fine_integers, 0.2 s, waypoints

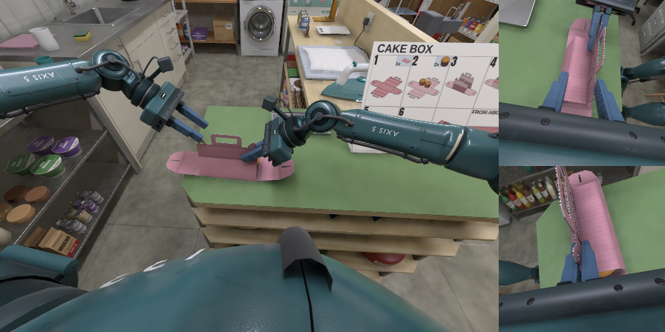R 456 94 952, -6 76 -65, 100 9 1, 2. L 465 213 1012, 6 -76 -65, -100 -7 -1, 39. Base. Head 12 49. Camera 105 15 1330, 64 13 -76, 20 -98 0
45557,9403,95198,-16191,-17769,-7542,243,46546,21345,101161,17801,-16616,8285,3901,0,0,0,2008,8607

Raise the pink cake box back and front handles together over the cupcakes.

45910,8831,94955,-16380,-17559,-7570,0,46470,22285,101418,17771,-16650,8183,3962,-1,3,1,2020,8606
